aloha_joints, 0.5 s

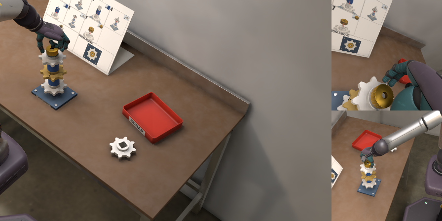R joints -37 14 -10 106 -40 48 85, 505 138 243, -1 1 -100, 84 -55 -1, 54, tips 15 12 124, 24 81 125, 7 82 125, -10 40 66, -22 39 60. Torso joints 692. Camera -409 -765 1320, 63 28 -73, 54 -83 15
[-0.649, 0.251, -0.179, 1.848, -0.702, 0.835, 1.490, 0.56, 0.015, 0.012, 0.124, 0.024, 0.081, 0.125, 0.007, 0.082, 0.125, -0.010, 0.040, 0.066, -0.022, 0.039, 0.060, 0.692]

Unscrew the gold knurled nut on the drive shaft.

[-0.716, 0.547, -0.278, 1.445, -0.419, 1.499, 2.155, 0.57, 0.015, 0.012, 0.125, 0.024, 0.082, 0.125, 0.007, 0.082, 0.126, -0.010, 0.040, 0.066, -0.021, 0.039, 0.060, 0.692]
